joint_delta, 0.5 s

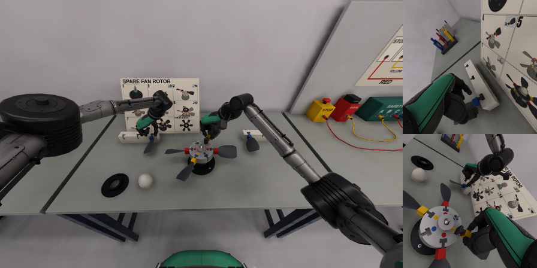R joints 48 21 -38 90 54 -77 -20, 543 -31 125, 4 -1 -100, 51 86 1, 3, tips 16 33 124, 16 57 126, 7 45 63, -11 43 56, -22 41 51. L joints 92 19 -112 53 72 -92 127, 609 257 75, 0 0 -100, 1 -100 0, 19, tips 15 -23 124, 15 -71 126, 6 -44 74, -10 -40 66, -21 -39 60. Torso joints 297. Base. Head 0 39. Camera 117 0 537, 73 0 -68, 0 -100 0

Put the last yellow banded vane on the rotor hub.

R498500499497499504497497t505532485i507465481m500499500r500500500l500500500 L500500500500500500500501t500501500i500500500m500500500r500500500l500500500 B500500500
